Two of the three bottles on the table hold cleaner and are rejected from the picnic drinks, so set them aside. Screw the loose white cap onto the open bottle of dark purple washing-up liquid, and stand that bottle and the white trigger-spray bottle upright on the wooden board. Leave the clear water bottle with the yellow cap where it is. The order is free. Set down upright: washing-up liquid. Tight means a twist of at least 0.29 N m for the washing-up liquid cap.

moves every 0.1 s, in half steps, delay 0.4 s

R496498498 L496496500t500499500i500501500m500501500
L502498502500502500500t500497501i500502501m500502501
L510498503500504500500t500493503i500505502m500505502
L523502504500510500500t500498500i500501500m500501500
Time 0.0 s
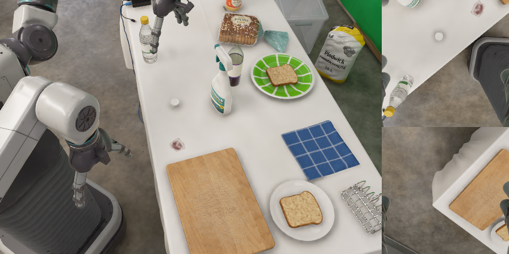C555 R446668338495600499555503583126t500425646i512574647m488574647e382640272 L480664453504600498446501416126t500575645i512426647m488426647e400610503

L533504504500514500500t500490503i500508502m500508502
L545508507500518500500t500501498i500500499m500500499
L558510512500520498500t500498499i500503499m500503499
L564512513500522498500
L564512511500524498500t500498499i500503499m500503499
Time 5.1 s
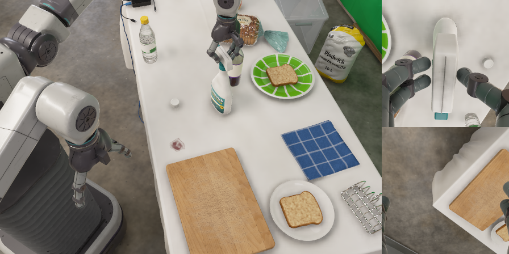C555 R446668338495600499556503583126t500425646i512574647m488574647e382639272 L523695460503600497411501455030t500523644i512475645m488475645e436629496

Lt500499500i500502500m500502500
Lt500495499i500505499m500505499
Lt500488496i500511497m500511497
Lt500499501i500502500m500502500
Lt500502501i500499501m500499501
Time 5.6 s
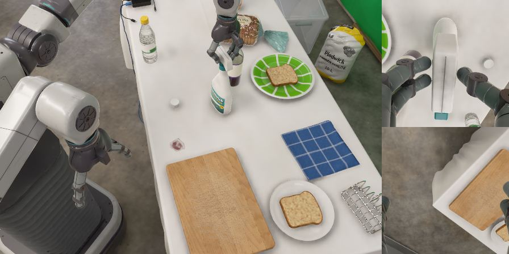C555 R446668338495600499555503583126t500425646i512574647m488574647e382639272 L523695460503600497411501455026t500521645i512477646m488477646e436629496

Lt500491497i500507498m500508498
Lt500477489i500518493m500518493
Lt500469483i500525489m500525489
hold
Li500525489m500525489
hold
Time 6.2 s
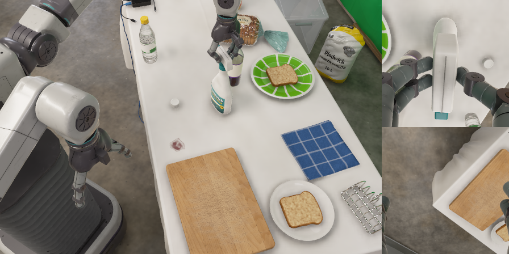C555 R446668338495600499555503583126t500425646i512574647m488574647e382639272 L523695460503600497411501455020t500518645i512481646m488480646e436629496

hold
L496492500
L496486500
L496478498
L496470496500500500500
L495462494
L495458494500498500500
L495456494
L496454496
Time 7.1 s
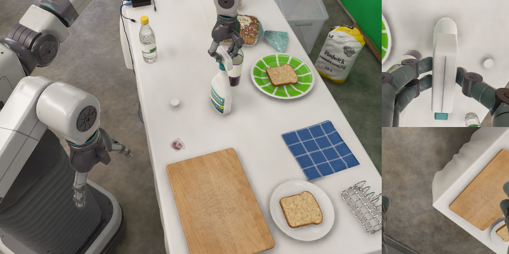C555 R446668338495600499556503583126t500425646i512574647m488574647e382640272 L523694460502600497411500455018t500516644i512482646m488481646e436628496

L496458496500498500500
L496464496
L496474496
L496480498
hold
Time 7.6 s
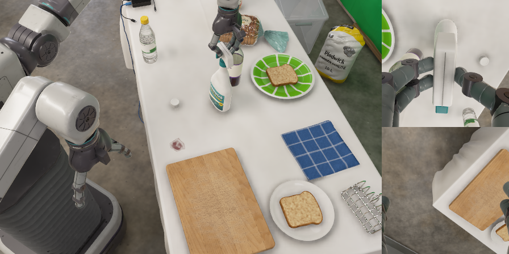C555 R446668338495600499556503583126t500425646i512574647m488574647e382639272 L524686459502600497411500454018t500516644i512482646m488481646e436625495

L494488501
hold
hold
hold
hold
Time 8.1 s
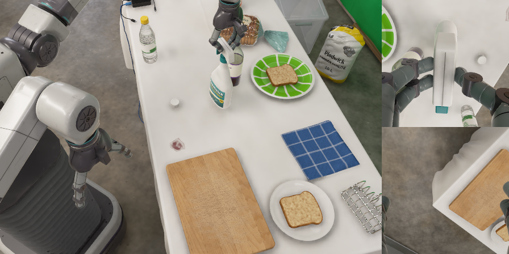C555 R446668338495600499555503583126t500425646i512574647m488574647e382639272 L524682458502600497412500453018t500516644i512482646m488481646e436623494

L495490490502498500500
L494490483502494500500
L495490470500492500500
L494490464500490500500
L493490452500486500500
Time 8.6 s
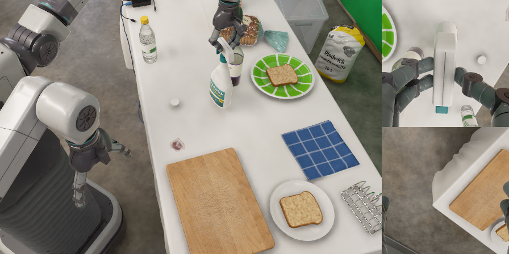C555 R446668338495600499555503583126t500425646i512574647m488574647e382639272 L524682458502600497412500453018t500516644i512482646m488481646e435623494

L492490445500484500500
L494492440498482500500
L496490442500482498500
L494490440500482498500
L492490443500484498500
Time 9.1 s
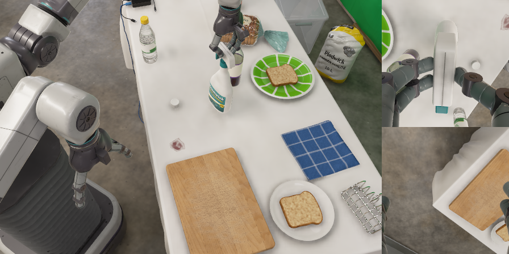C555 R446668338495600499555503583126t500425646i512574647m488574647e382639272 L523681451502600498416500446017t500516644i512482646m488481646e437620490

L492492443498484500500
L492490443498484500500
L494490442500482500500
L494490444500482500500
L494490442500482500500
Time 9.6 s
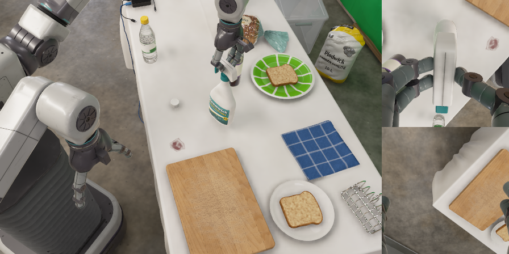C555 R446668338495600499555503583126t500425646i512574647m488574647e382639272 L523682436503600498425501434018t500516644i512482646m488481646e441615483

L494488440500484498500
L494490440500484498500
L494490440500482500500
L494492442500482500500
L494490442498484498500
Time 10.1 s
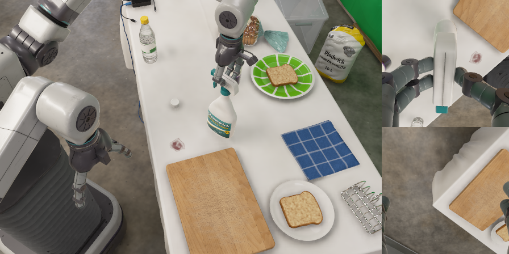C555 R446668338495600499555503583126t500425646i512574647m488574647e382639272 L522682421502600498436500423017t500516644i512482646m488481646e445611474

L492492443498484498500e522502459
L492492443500482500500e524510461
L494492440500482500500e528516461
L495490440500482500500e526516463
L494488440500484498500e526516461
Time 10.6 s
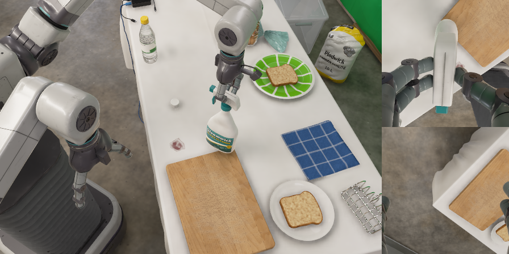C555 R446668338495600499555503583126t500425646i512574647m488574647e382639272 L521681406503600499448501415017t500516644i512482646m488481646e448607464

L494488442500484498500e524516461
L494490442500482500500e526520459
L496490442498482500500e524518457
L494492440498484500500e523520455
L492492441500484498500e521520455
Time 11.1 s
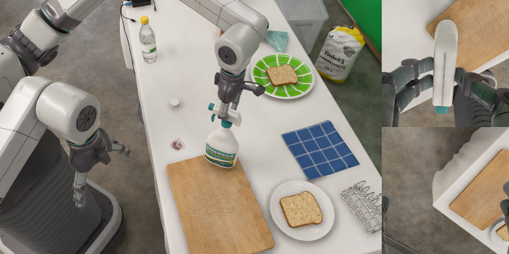C555 R446668338495600499555503583126t500425646i512574647m488574647e382639272 L521681391503600500462501408017t500516644i512482646m488481646e454609456

L494488442500482498500e521522455
L494488440500482500500e520522447
L494492442500482500500e520524445
L494494442500484500500e516524448
L496494442500484498500e516524444
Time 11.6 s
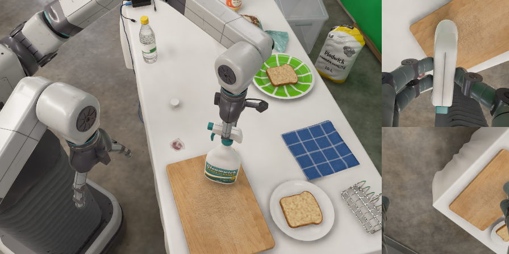C555 R446668338495600499555503583126t500425646i512574647m488574647e382639272 L520681376503600500476501403017t500516644i512482646m488481646e459614447

L494492440500484498500e519538450
L492492447500484498500e525556455
Re502504502 L491494451498486500500e530578461
L492494461498488500500e528586465
L493496473500490500500e521586470
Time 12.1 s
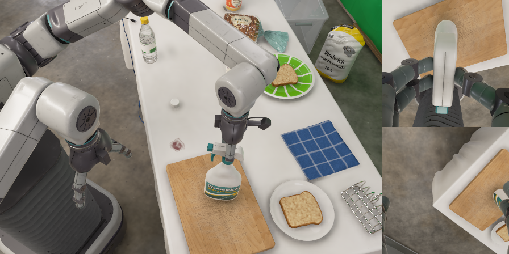C555 R446668338495600499555503583126t500425646i512574647m488574647e382639272 L519681361503600501491501400017t500516644i512482646m488481646e463619436

Le513562474
hold
L494486499498500498500
hold
hold
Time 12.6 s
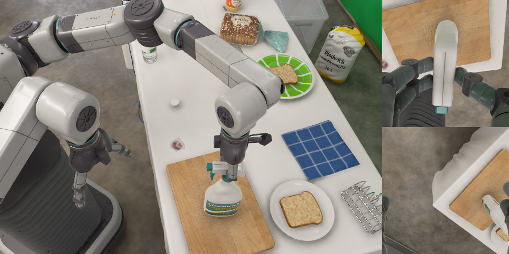C555 R446668338495600499556503583126t500425646i512574647m488574647e382639272 L518682350503600501503501400017t500516644i512482646m488481646e469636429

L496490498
hold
hold
L496492500
Le499492488
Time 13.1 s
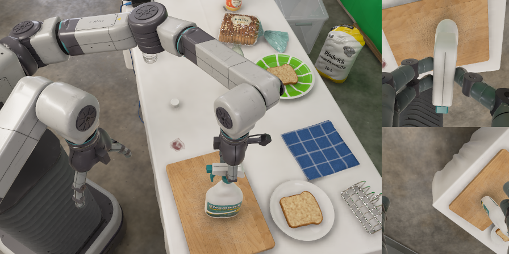C555 R446668338495600499555503583126t500425646i512574647m488574647e382639272 L518682350504600501504500400017t500516644i512482646m488481646e470640429

L496494500
L494496501e499490490
L494498501e499492490
L496498500e499492490
L498496500500500500500e498492486
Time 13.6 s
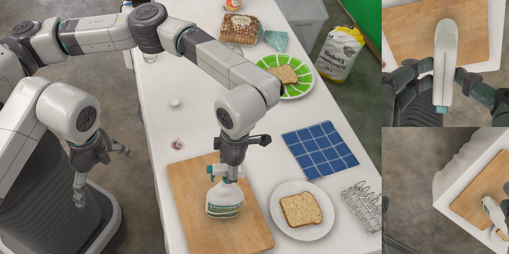C555 R446668338495600499556503583126t500425646i512574647m488574647e382640272 L518683350504600501503500400017t500516644i512482646m488481646e469639428

L496498500e499498488
L496496500e499494488
L496496500e499498490
L496498500e499498490
L496500500
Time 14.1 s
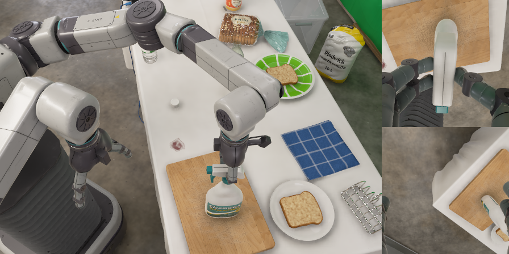C555 R446668338495600499555503583126t500425646i512574647m488574647e382640272 L518684350503600501503501400017t500516644i512482646m488481646e469637429

L496498498
L494496499
L494498501
L494498501
L496498500
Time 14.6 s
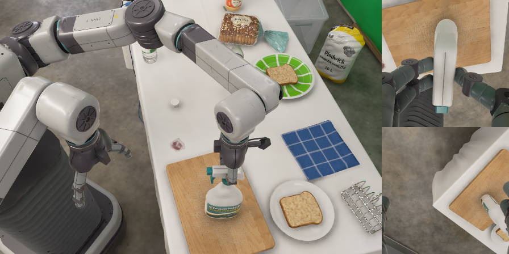C555 R446668338495600499555503583126t500425646i512574647m488574647e382640272 L519686350503600501503501400017t500516644i512482646m488481646e469636429

hold
L498500500e499496488
L496492500e501502488
hold
hold
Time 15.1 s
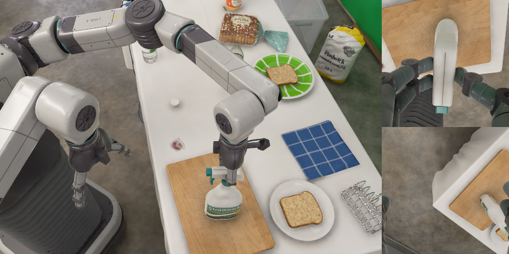C555 R446668338495600499555503583126t500425646i512574647m488574647e382640272 L518687350504600501503500400017t500516644i512482646m488481646e469636429

hold
hold
hold
hold
hold
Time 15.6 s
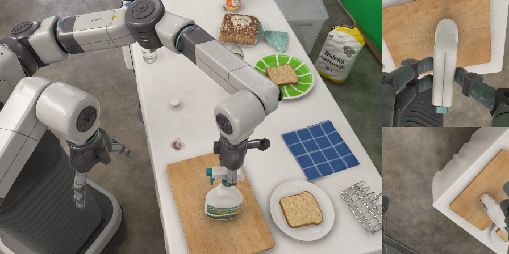C555 R446668338495600499555503583126t500425646i512574647m488574647e382640272 L518687350503600501503501400017t500516644i512482646m488481646e469636429

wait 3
L496494500
L496496500500500498500
Le499494490
L496502500t500478489i500520492m500520492
Lt500492497i500507498m500507498
Lt500501500i500499500m500499500
Lt500501500
Lt500501500i500498500m500498500
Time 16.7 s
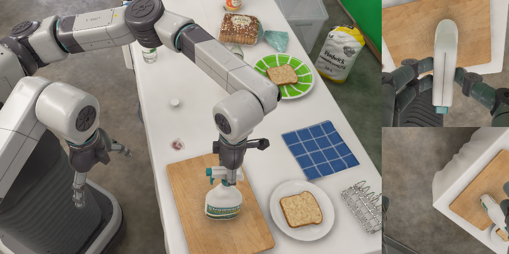C555 R446668338495600499555503583126t500425646i512574647m488574647e382640272 L518687350504600501503501400017t500516644i512482646m488481646e469635429

Lt500502500i500498500m500498500
Li500498500m500497500
Lm500498500
Lt500502500
Lt500510500i500493500m500493500
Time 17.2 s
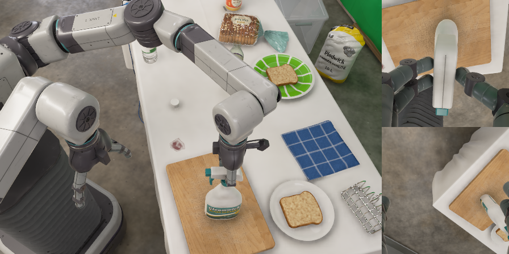C555 R446668338495600499555503583126t500425646i512574647m488574647e382640272 L518687350504600501503501400023t500519644i512479646m488479646e469635429

Lt500519500i500487500m500487500
Lt500524500i500484501m500484501
Lt500515500
Lt500505500
Lt500498501i500497500
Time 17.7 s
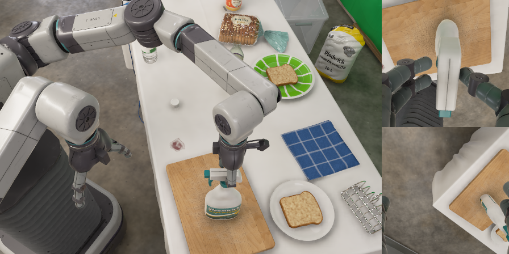C555 R446668338495600499555503583126t500425646i512574647m488574647e382640272 L518687350504600501503501400034t500526645i512475646m488474646e469635429

hold
hold
L494488499t500499500
L488476499
L482462500500498500500e495478492
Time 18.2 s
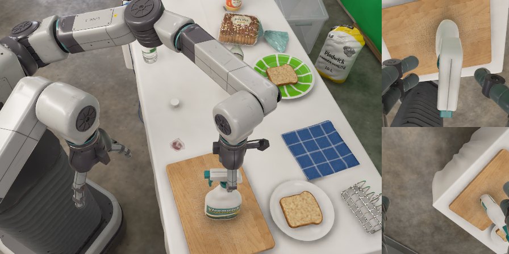C555 R446668338495600499555503583126t500425646i512574647m488574647e382640272 L518687350504600501503501400064t500542645i512461647m488461647e469635429

L478454502e493472495
L477446507500496500500
L476446517500494500500
L482462540502488500500
L492478559500484500500
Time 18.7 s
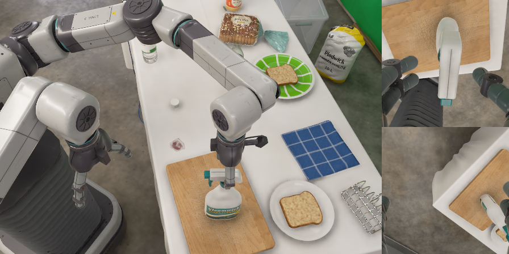C555 R446668338495600499556503583126t500425646i512574647m488574647e382640272 L516683350504600501504501400063t500541646i512461647m488461647e468633430

L500488574500480500500
L500492574500482500500
L498492575502482500500e490494553
L500494574500482500500
L502498574500482500500
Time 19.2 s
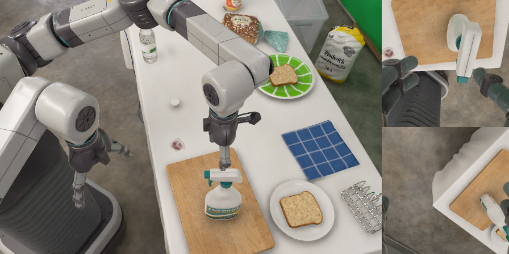C555 R446668338495600499555503583126t500425646i512574647m488574647e382640272 L513674359504600501514500401063t500541646i512461647m488461647e466627438

L506502576500484502500i500499500
L510504575502486502500
L512504575502484500500
L512504575500484500500
L512502575500484500500t500501500m500499500
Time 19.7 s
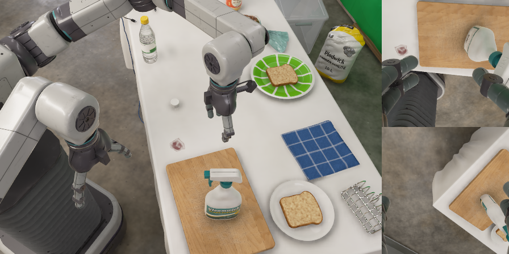C555 R446668338495600499556503583126t500425646i512574647m488574647e382640272 L514673378504600501529500404063t500541646i512461647m488461647e463626455

L512502575500486500500e488520540
L512502571502486500500e490524535
L514504573502486500500
L514504573500484500500i500499500
L514504573500484500500
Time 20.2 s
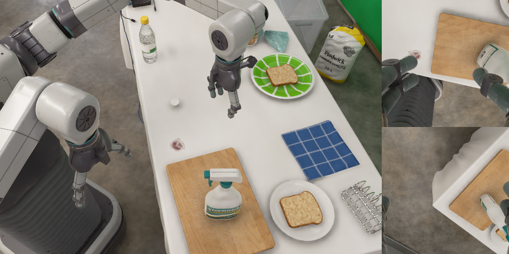C555 R446668338495600499555503583126t500425646i512574647m488574647e382640272 L518675397504600502542500409064t500541646i512460647m488460647e459629468

L512502571500486500500
L512500573502486500500
L510502575502484500500t500501500i500499500m500499500
L510502573500484500500
L510504573500486500500
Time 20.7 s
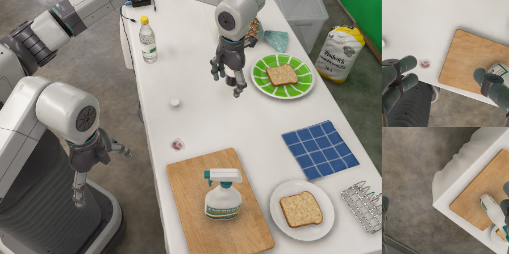C555 R446668338495600499555503583126t500425646i512574647m488574647e382640272 L522677416503600502554500416064t500541646i512460647m488460647e455635478

L510504571500486500500
L510502573502484500500
L512500573502484498500
L510502575502486498500
L512504571500486500500e495518511
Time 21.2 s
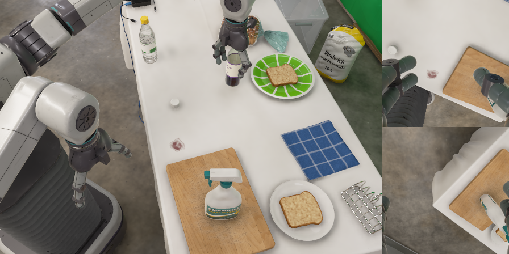C555 R446668338495600499555503583126t500425646i512574647m488574647e382640272 L525679435502600503564501423066t500542646i512459647m488459647e450639486

L514504571500484500500t500501500i500499500m500499500
L512504573500484500500
L512500575502486500500
L512500575502486500500
L512500571502486500500m500499500
